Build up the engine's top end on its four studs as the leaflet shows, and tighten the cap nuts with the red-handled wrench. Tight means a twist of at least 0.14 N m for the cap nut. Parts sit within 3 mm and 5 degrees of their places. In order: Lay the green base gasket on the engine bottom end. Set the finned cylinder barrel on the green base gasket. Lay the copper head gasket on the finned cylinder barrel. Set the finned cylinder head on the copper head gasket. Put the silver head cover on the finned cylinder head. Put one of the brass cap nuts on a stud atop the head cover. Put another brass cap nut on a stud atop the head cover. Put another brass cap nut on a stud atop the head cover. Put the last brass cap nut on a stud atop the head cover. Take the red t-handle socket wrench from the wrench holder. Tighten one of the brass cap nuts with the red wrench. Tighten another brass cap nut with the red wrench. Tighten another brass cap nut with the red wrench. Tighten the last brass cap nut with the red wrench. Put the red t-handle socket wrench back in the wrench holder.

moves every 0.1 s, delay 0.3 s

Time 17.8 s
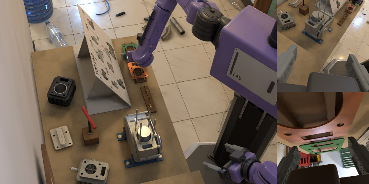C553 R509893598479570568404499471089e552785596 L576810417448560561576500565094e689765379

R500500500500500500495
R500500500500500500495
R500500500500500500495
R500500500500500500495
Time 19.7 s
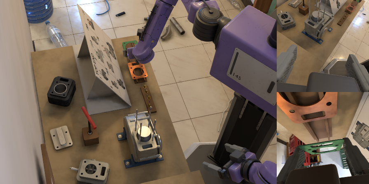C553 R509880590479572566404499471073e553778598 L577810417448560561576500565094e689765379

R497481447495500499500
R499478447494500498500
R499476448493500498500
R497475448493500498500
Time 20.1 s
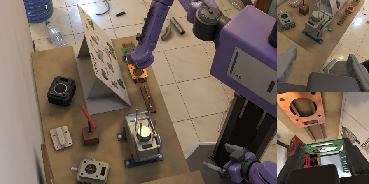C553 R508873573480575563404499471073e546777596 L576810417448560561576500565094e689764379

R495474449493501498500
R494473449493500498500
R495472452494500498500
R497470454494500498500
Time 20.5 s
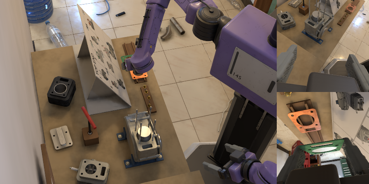C553 R508865555482581556404498471073e540778593 L577810417448560561576500565094e689764379

R498467457
R498464460497500499500
R499461463499500500500
R499458465501500500500
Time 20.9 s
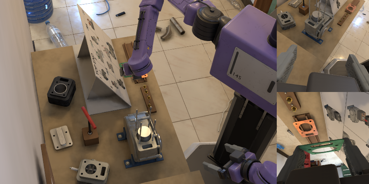C553 R507855539484585551404499471073e532778588 L576810417448560561576500565094e689764379

R500456467
R500455469503500500500
R500454469503500501500
R499456471
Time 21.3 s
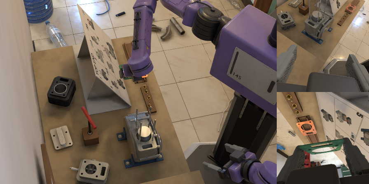C553 R507841527483585550404498471073e523776581 L576810417448560561576500565094e689764379

R499466476
R499477483501501500500
R500486489501500500500e490489486
R500488492501500500500e492486489 Le501502500
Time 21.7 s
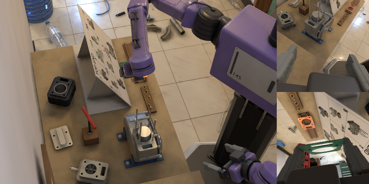C553 R507827517483584552404498471073e515772572 L576810417448560561576500565094e689764379

R500488493501500500500
R500488493e495484491
R500488493501500500500
R500487491
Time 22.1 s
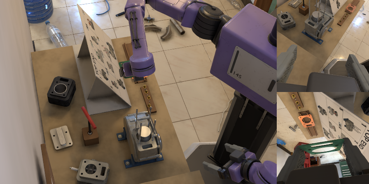C553 R507822514483583553404499471073e512768568 L576810417448560561576500565094e689764379

R501482485502500500500e492475480
R502475475503500501500 Le501502501
R504474465504501502500e488455454
R508478456504501502500e488455443
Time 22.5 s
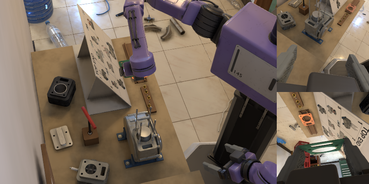C553 R507818510483582554404499471073e510763564 L576810417448560561576500565094e689765379

R512489451504500501500
R514497447504500500500e491477432
R516501446504499500500e496482429
R517503446505499500500
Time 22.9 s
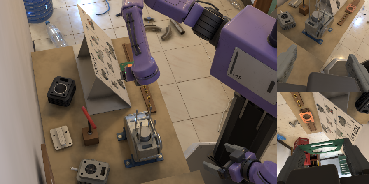C553 R510810497481579559404498471073e506749546 L576810417448560561576500565094e689764379

R518504447505499501500
R519506448504500501500
R518510450504500501500
R517514454503500500500
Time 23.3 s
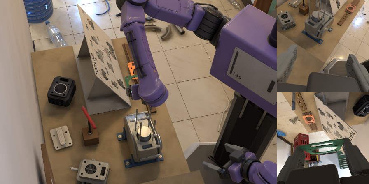C553 R515810479480575564404499471073e506743522 L576810417448560561576500565094e689764379

R514519461503499500500
R512523469
R508522479
R505517487
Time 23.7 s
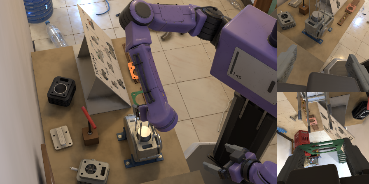C553 R521814464479571567404499471073e510746502 L576810417448560561576500565094e689764379

R502510493
hold
hold
R500501500
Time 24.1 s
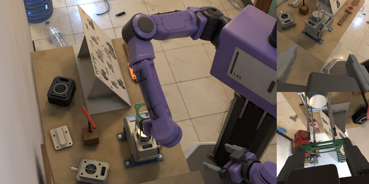C553 R523820458478571567405499470073e512750496 L576810417448560561576500565094e689764379

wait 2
R500503501
R500505501
R499506501501500500500
R498505501
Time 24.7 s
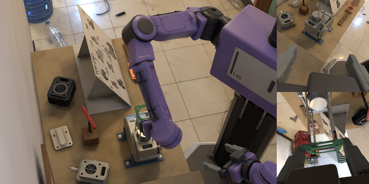C553 R523820458479571567405500470073e512751495 L576810417448560561576500565094e689764379

R498504501
hold
hold
hold
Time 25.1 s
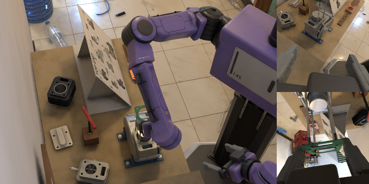C553 R523822458479570568405500470073e512752495 L576810417448560561576500565094e689764379

R501500500
R501501500
R501502500
R500503500
R500505500
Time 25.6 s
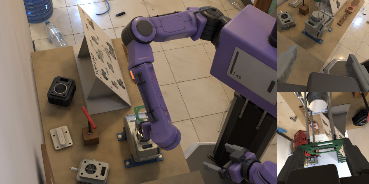C553 R523823458479570568405500470073e512752495 L576810417448560561576500565094e689764379

R500506500
R500507500
R500508500
hold
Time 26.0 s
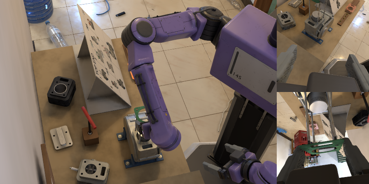C553 R523824458479570568405500470073e512754495 L576810417448560561576500565094e689764379

hold
hold
R500500501
hold
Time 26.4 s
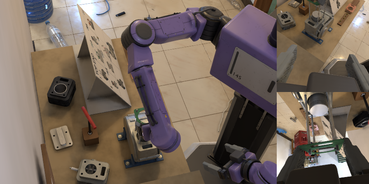C553 R523826458479570568405500470073e511755494 L576810417448560561576500565094e689764379

hold
R500502500
R500504500
R500508499
R500511499
R500515499
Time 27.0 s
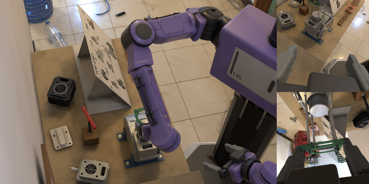C553 R523827458479570568405500470073e511755494 L576810417448560561576500565094e689764379

R501517500
R501518500
R501518500
R500518500
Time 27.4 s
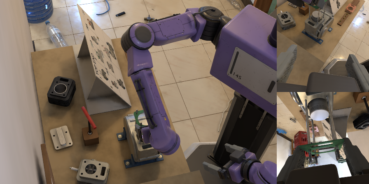C553 R523831458479570568405500470073e511759493 L576810417448560561576500565094e689764379

R500518500
R500517500
R500516500
R500513500
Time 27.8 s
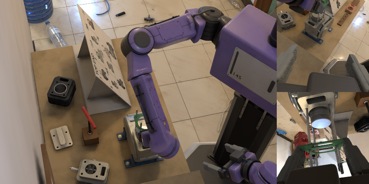C553 R523837458479570568405500470073e511763492 L576810417448560561576500565094e689764379

R500510500
hold
hold
hold
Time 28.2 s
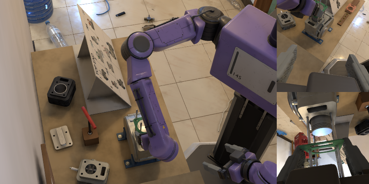C553 R523842458479570568405500470073e511766492 L576810417448560561576500565094e689764379

R500500501
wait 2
R500502500
R500504500
R501509500
R501513501
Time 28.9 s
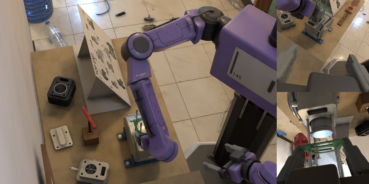C553 R523843458479570568405500470073e511767492 L576810417448560561576500565094e689764379

R501516501
R499517500
R500517500
R500517500
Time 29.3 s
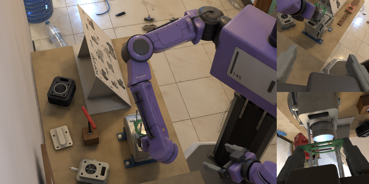C553 R523847458479570568405500470073e511769491 L576810417448560561576500565094e689764379

R501517500
R500517500
R500513500
R499509500
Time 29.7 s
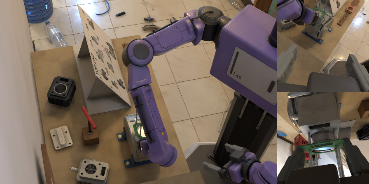C553 R523852458479570568405500470073e512773490 L576810417448560561576500565094e689764379

R500505500
hold
hold
hold
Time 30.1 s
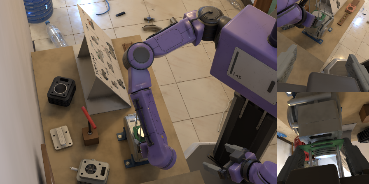C553 R523856458479570568405500470073e512776490 L576810417448560561576500565094e689764379

R500500500500500500521
hold
hold
hold
hold
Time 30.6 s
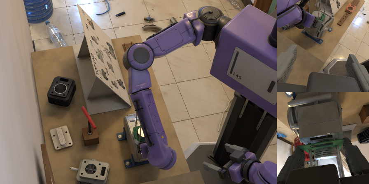C553 R523856458479570568405500470094e512776490 L576810417448560561576500565094e689764379

hold
R500493499
R500486498
R499471496
R499458495
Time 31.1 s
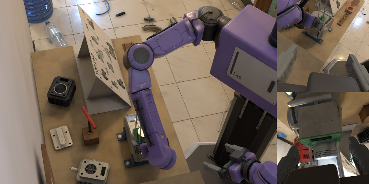C553 R523856458479570568405500470094e512776490 L576810417448560561576500565094e689764379

R499446493499500500500
R499442493498501499500
R498441495496501499500
R497443498495501499500
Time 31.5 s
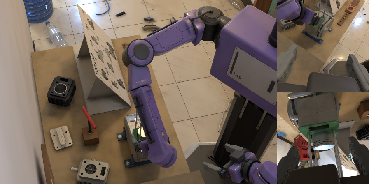C553 R523846456478570568405500470094e512768491 L576810417448560561576500565094e689764379

R495446502493501499500
R493452507491502498500
R484463512490503498500
R473475518490505499500
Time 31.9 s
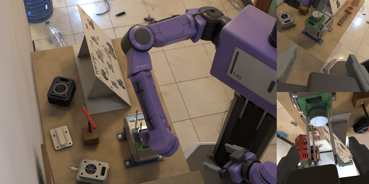C553 R522827455480574564404499471094e510755496 L576810417448560561576500565094e689764379

R462486523489506499500
R455493527489506499500
R451496530489506498500
R448497531489507499500
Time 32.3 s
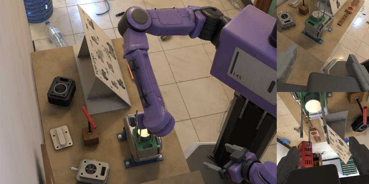C553 R516815459484582555403498475094e506750510 L577810417448560561576500565094e689764379

R449498532488507499500
R449499532488507499500
R450499531488507499500
R450499531489507499500
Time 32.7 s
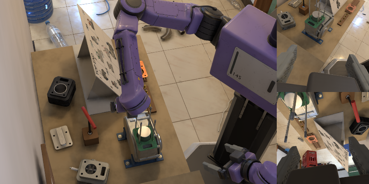C553 R502813467489588546402498481094e504751525 L576810417448560561576500565094e689764379

R451499531489507499500
R453500532489506500500
R455502534490506500500
R457505536490507500500
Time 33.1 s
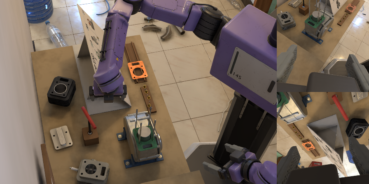C553 R482813479495594532400498491094e504756544 L576810417448560561576500565094e689764379

R458508540492507501500
R460509543492507501500
R463510546493507501500
R466511548494508501500
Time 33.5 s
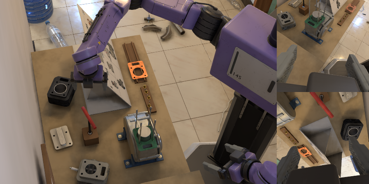C553 R466814490498598521400498499094e506761554 L576810417448560561576500565094e689764379

R467513547494508501500
R466514545494507502500
R466515543494507502500
R466516542494507502500
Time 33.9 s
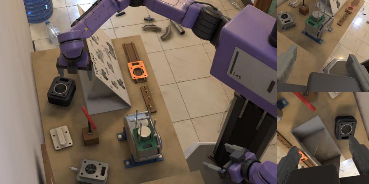C553 R454818505499599513400498508094e509765562 L576810417448560561576500565094e689764379

R469521540495506501500
R473526536495505501500
R480536529497504501500
R486545523498503501500
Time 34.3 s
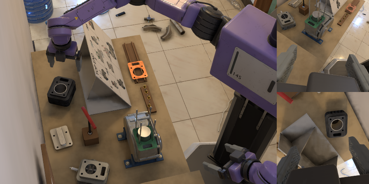C553 R442823520498600505401498516094e511767565 L576810417448560561576500565094e689764379

R491553516
R494557512
R496557509
R497554508
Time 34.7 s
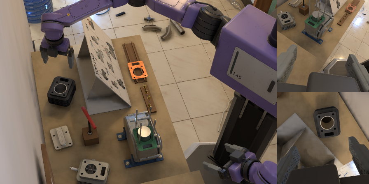C553 R435835530499600502402498521094e510769564 L576810417448560561576500565094e689764379

R498543507
R498530505
R499516502
R500507501
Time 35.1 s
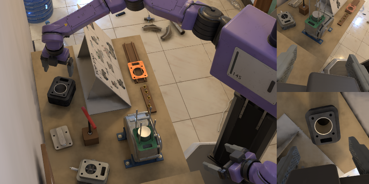C553 R433854533498600502402498521094e508772559 L576810417448560561576500565094e689764379

hold
hold
R500503500
R500507501
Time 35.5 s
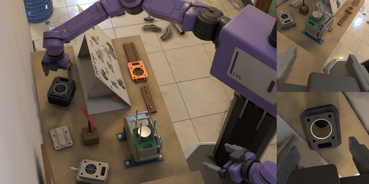C553 R433860534498600502402498521094e507773558 L576810417448560561576500565094e689764379

R499513501
R499518500
R499522501
R500524502
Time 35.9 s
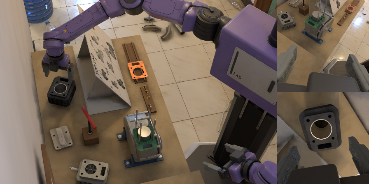C553 R433862535498600502402498521094e507773557 L576810417448560561576500565094e689764379

R501525502
R501525502
R501523502
R501521502
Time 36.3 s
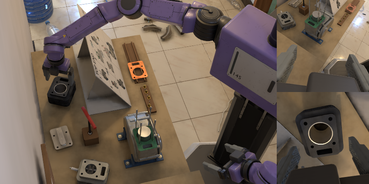C553 R432870535498600502402498521094e505776553 L576810417448560561576500565094e689764379

R500516501
R501512500
R500506500
hold
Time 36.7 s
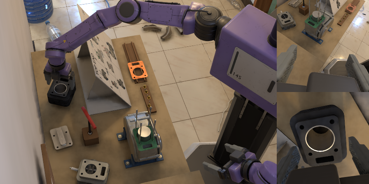C553 R433877536498600502402498521094e505780549 L576810417448560561576500565094e689764379

hold
hold
R501500498
R501500496
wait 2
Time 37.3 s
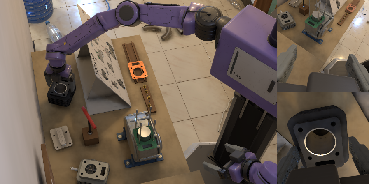C553 R433879536498600502402498521094e505781548 L576810417448560561576500565094e689764379

R501500499
hold
hold
hold
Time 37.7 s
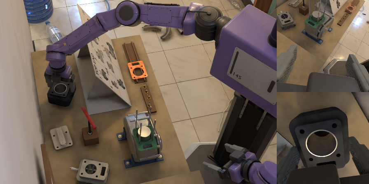C553 R433879535498600502402498521094e504781548 L576810417448560561576500565094e689764379

R500499500
R501498500500500500460
R501498500500500500460
R501499500500500500460
R500499500500500500490
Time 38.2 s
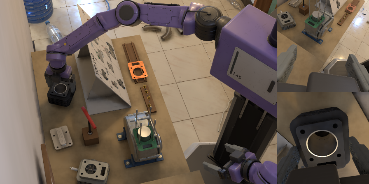C553 R433879534498600502402498521088e504781549 L576810417448560561576500565094e689764379

R500499500500500500490
R500499500500500500490
hold
hold
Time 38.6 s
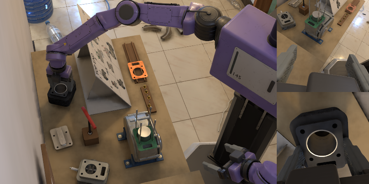C553 R433879534498600502402498521074e504781549 L576810417448560561576500565094e689764379

hold
hold
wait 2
R501498500
hold
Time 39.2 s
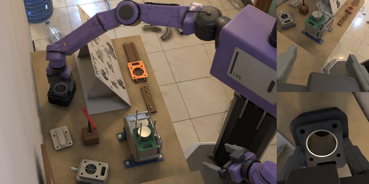C553 R433879534498600502402498521074e504781549 L576810417448560561576500565094e689764379

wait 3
R501495500
R501491499
R501484499
R501477499
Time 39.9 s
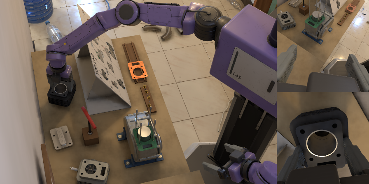C553 R433879534498600502402498521074e505780549 L576810417448560561576500565094e689764379

R502476498499500501500
R502476499
hold
hold
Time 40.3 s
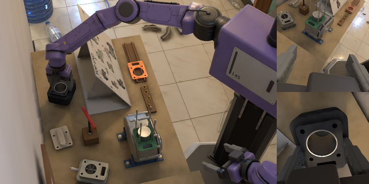C553 R433875534499600502402498521074e505777552 L576810417448560561576500565094e689764379

hold
R501495499
hold
hold
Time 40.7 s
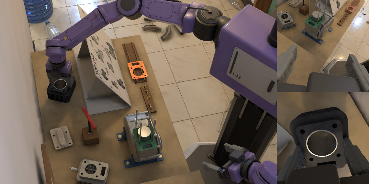C553 R434871534498600501402498521074e506776554 L576810417448560561576500565094e689764379

R501489500500499500500
R501482500500498500500
R502469500500497500500
R503458500500496501500
